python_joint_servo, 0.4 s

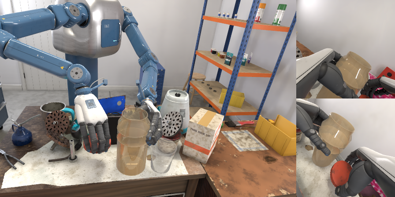R joints 30 82 -48 109 44 -53 61, 657 -601 899, 1 -1 -100, 93 -36 1, 104, tips 22 6 177, 29 132 178, 5 130 178, -18 127 173, -39 129 154. L joints 54 -14 -74 49 -1 -7 120, 781 -504 947, -4 -94 -35, -99 10 -14, 133, tips 21 12 176, 30 -146 177, 5 -138 178, -18 -134 172, -39 -135 152. Torso joints 430. Camera 1169 -1088 1436, -46 78 -43, 83 54 10
right.servo_j([0.532, 1.440, -0.846, 1.896, 0.762, -0.918, 1.071])
right.gripper.move(0.104)
right.move_thumb(0.022, 0.006, 0.177)
right.move_index(0.029, 0.132, 0.178)
right.move_middle(0.005, 0.130, 0.178)
right.move_ring(-0.018, 0.127, 0.173)
right.move_little(-0.039, 0.129, 0.154)
left.servo_j([0.937, -0.246, -1.300, 0.854, -0.010, -0.119, 2.101])
left.gripper.move(0.133)
left.move_thumb(0.021, 0.012, 0.176)
left.move_index(0.030, -0.146, 0.177)
left.move_middle(0.005, -0.138, 0.178)
left.move_ring(-0.018, -0.134, 0.172)
left.move_little(-0.039, -0.135, 0.152)
torso.move(0.430)

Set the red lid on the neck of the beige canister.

right.servo_j([0.610, 1.557, -0.771, 1.934, 1.062, -0.903, 0.765])
right.gripper.move(0.089)
right.move_thumb(0.022, 0.028, 0.177)
right.move_index(0.029, 0.117, 0.179)
right.move_middle(0.006, 0.122, 0.177)
left.servo_j([0.938, -0.246, -1.304, 0.854, -0.008, -0.121, 2.102])
left.gripper.move(0.118)
left.move_thumb(0.022, -0.023, 0.181)
left.move_index(0.029, -0.127, 0.182)
left.move_middle(0.006, -0.122, 0.178)
